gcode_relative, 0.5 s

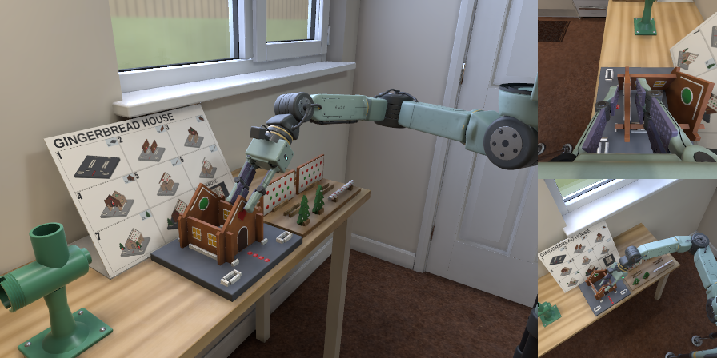R 647 390 130, -4 74 -67, 100 6 1, 27. Base. Camera 154 910 475, 59 -72 -38, -77 -63 0

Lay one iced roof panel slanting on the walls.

G91 G1 X10.5 Y-34.3 Z23.6 A0.0 B0.0 C0.0 S26.5
